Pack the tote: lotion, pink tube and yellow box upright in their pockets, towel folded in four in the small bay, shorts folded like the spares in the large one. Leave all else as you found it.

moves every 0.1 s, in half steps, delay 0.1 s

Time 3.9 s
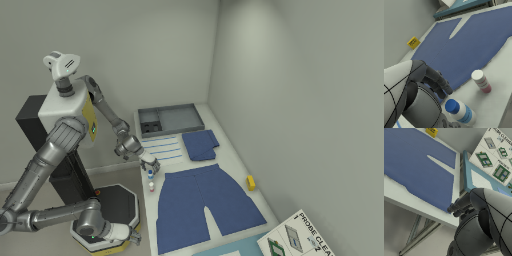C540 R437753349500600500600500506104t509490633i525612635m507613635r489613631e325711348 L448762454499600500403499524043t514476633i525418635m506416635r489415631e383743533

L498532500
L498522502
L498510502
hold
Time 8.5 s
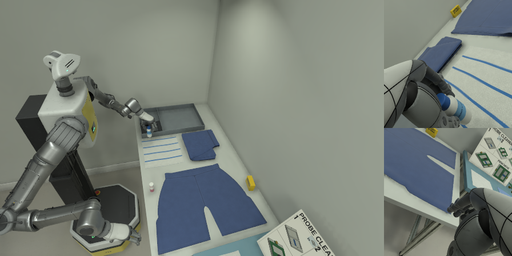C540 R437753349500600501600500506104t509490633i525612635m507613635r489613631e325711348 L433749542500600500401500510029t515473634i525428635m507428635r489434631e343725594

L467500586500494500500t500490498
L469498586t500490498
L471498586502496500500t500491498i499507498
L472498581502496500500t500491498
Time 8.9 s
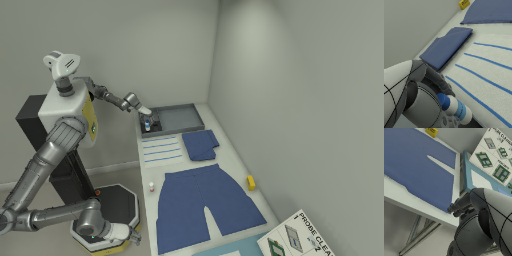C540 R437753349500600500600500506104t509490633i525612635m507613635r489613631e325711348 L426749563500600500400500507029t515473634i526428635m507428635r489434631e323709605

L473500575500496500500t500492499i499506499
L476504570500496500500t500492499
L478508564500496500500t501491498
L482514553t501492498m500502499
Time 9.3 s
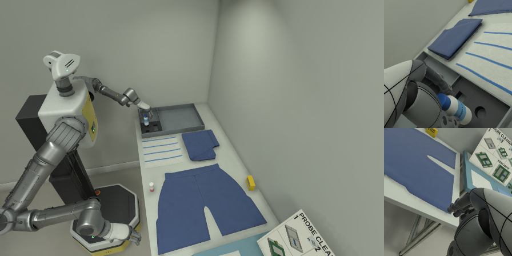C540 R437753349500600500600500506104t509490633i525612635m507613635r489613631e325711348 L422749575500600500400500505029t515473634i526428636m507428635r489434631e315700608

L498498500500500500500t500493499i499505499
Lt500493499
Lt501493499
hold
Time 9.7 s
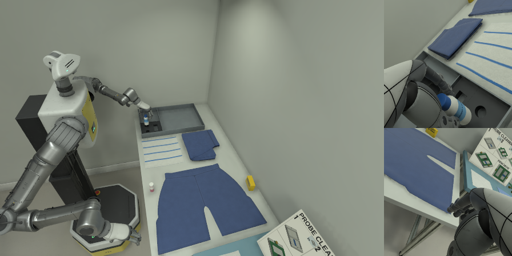C540 R437753349500600500600500506104t509490633i525612635m507613635r489613631e325711348 L422749575500600500400500505029t515474634i525428636m507428635r489434631e314699608

hold
Lt501495499i499504499m500501500e496514491
Lt501496499i499503499e492546469
Lt501497499e490574451
Lt501496499e495584438
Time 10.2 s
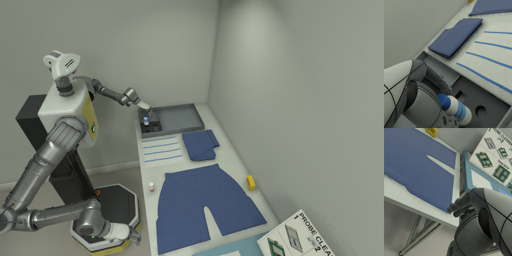C540 R437753349500600500600500506104t509490633i525612635m507613635r489613631e325711348 L422749575500600500400500505030t515474634i525428636m507428635r489434631e314703605

Lt501493499i500504499e500584431
Lt501489498i500506499m499502499e507582427
L500500500t501488498i499507499e517582423
Lt501490498e524578418
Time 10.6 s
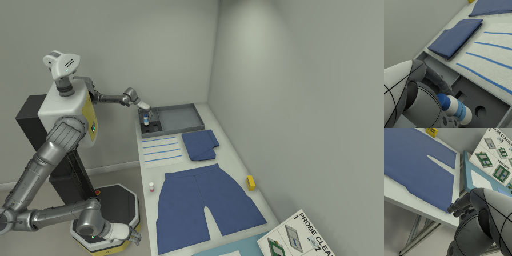C540 R437753349500600500600500506104t509490633i525612635m507613635r489613631e325711348 L422749575500600499400500505029t515473634i525428636m506428635r489434631e314725587

L500498500t501492498i499507498e529572414
Lt501494499i499506498e537566413
Lt500495499i499505498e545562411
Lt501493499e539544431
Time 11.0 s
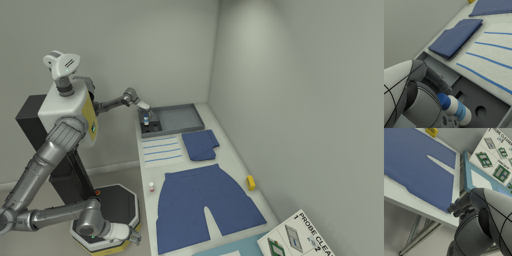C540 R437753349500600500600500506104t509490633i525612635m507613635r489613631e325711348 L422749575500600499400500505029t515473634i525428636m506428635r489434631e319736573

Lt501491499i500506499
Lt501490498i500507499
Lt501490498
Lt500493499i499506499
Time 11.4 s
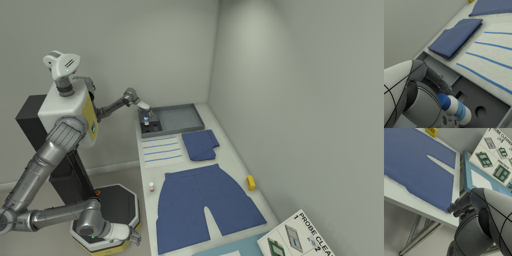C540 R437753349500600500600500506104t509490633i525612635m507613635r489613631e325711348 L422749575500600500400500505029t515473634i525428636m506428635r489434631e324742564

Lt500495499i499505499m501501500
L497502505t500496499i499504499
L496504511t500496499
L494508520t500497499i499503499m500501500
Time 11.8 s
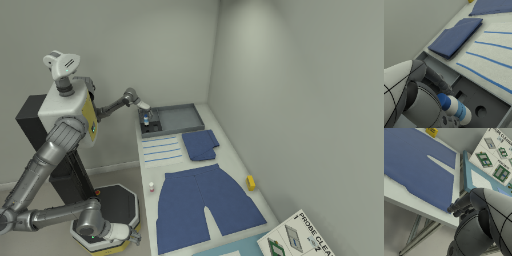C540 R437753349500600500600500506104t509490633i525612635m507613635r489613631e325711348 L422749575500600500400500505030t515474634i525428636m507428635r489434631e323742564

L492512528
L490516531t500495499
L490518529t501492499i500504499
L491522524t501490498i500506498m500502499
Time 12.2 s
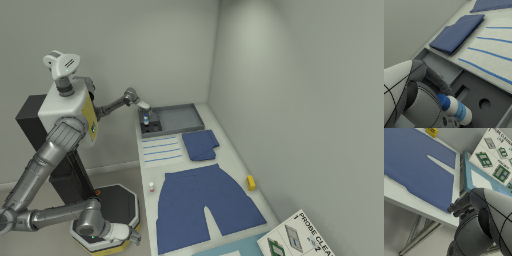C540 R437753349500600500600500506104t509490633i525612635m507613635r489613631e325711348 L420752581499600500400499505030t514474634i525428636m507428636r489434631e321741566

L492526520t501491498
L493528514t500492499i499506499e489506486
L495530505t500492498
L498524500t500491498
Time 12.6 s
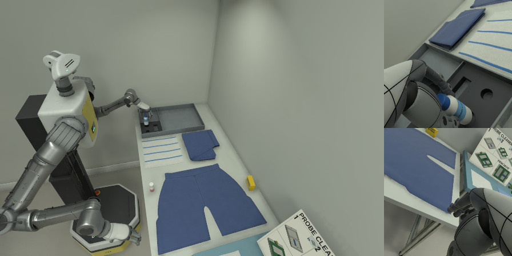C540 R437753349500600500600500506104t509490633i525612635m507613635r489613631e325711348 L419758585499600500400500505029t515473634i525428636m507428635r489434631e318740565

L498516500t500492498
L498510500t500493499
Lt500494499i499505499
Lt500494499
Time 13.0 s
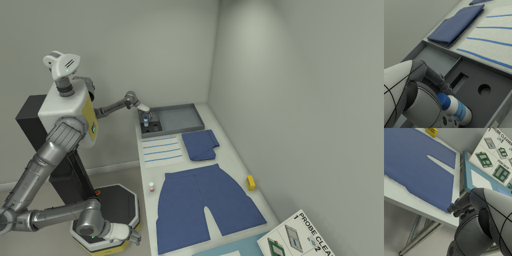C540 R437753349500600500600500506104t509490633i525612635m507613635r489613631e325711348 L419762585500600500400500505029t515473634i525428636m507428635r489434631e317741563

Lt500494499m500501500
Lt500494499
Lt500494499
L500498500t500495499i500504499
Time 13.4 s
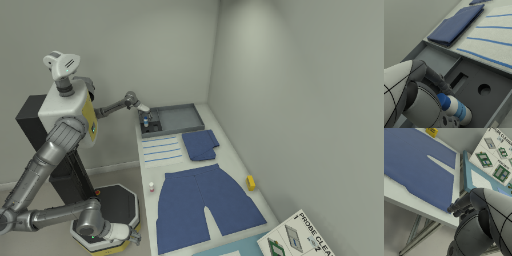C540 R437753349500600500600500506104t509490633i525612635m507613635r489613631e325711348 L419762585500600500400500505030t515474634i525428636m507428636r489434631e317741562

Lt500495499
L502500500t500495499
L500500500t500495499
Lt500495499
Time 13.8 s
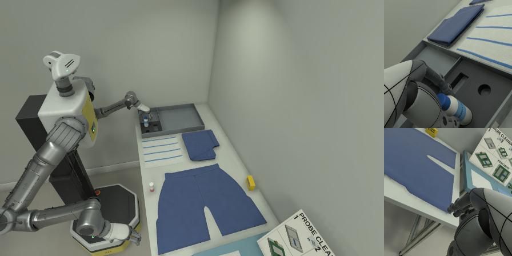C540 R437753349500600500600500506104t509490633i525612635m507613635r489613631e325711348 L419762585500600500400500505030t515474634i525428636m507428636r489434631e317741563

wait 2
L500500500
L502502502
L500504502
L500508500
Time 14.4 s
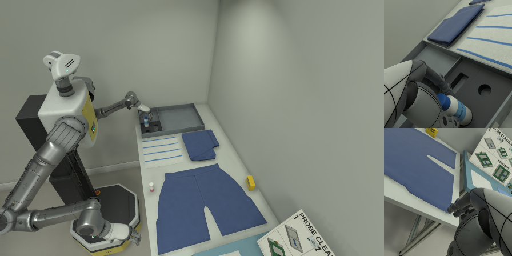C540 R437753349500600500600500506104t509490633i525612635m507613635r489613631e325711348 L419763585500600500400500505030t515474634i525428636m507428636r489434631e317741562

L500512500
L500512500
L498512500
L498512500
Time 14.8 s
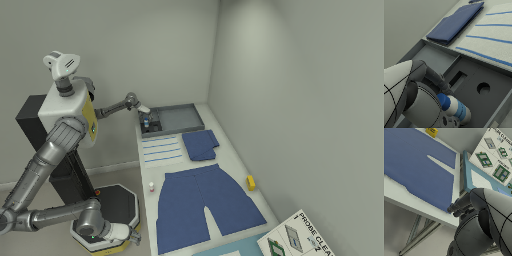C540 R437753349500600500600500506104t509490633i525612635m507613635r489613631e325711348 L419765585500600500400500505030t515474634i525428636m507428636r489434631e317742561

L498510500
L500508500
hold
hold
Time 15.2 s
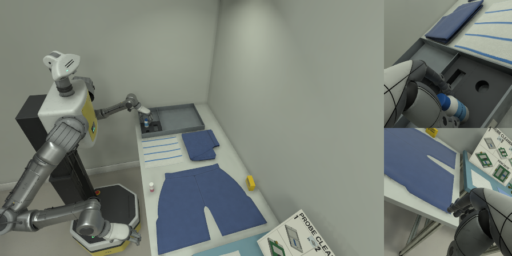C540 R437753349500600500600500506104t509490633i525612635m507613635r489613631e325711348 L419767585500600500400500505030t515474634i525428636m507428636r489434631e317742561

hold
L498502500t500496499i500503499
Lt500499500i500501500m500501500
Lt500501500i500499500m500499500
Lr500499500
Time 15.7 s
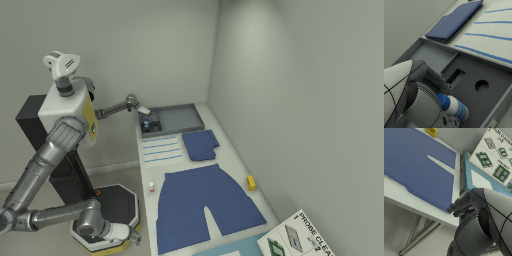C540 R437753349500600500600500506104t509490633i525612635m507613635r489613631e325711348 L419768585500600500400500505030t514474634i525428636m507428636r489434631e317742561

Lt500501500i500499500m500498500r500498500
Lt500501500i500499500m500498500r500498500
Lt499503500i500496500m500496500r500496500
Lt499506500i500492500m500493500r500490500
